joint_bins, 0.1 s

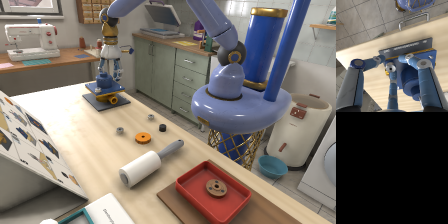R joints 44 35 -9 90 7 55 -99, 386 -390 86, 0 0 -100, 72 69 0, 38, tips 0 -26 146, 22 13 147, -23 18 147. Torso joints 559. Base. Camera 801 447 410, -60 -64 -48, -75 65 6

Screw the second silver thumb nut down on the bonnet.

129 128 128 128 128 128 127 43 128 128 128 128 128 128 129 127 127 128 128 128 128
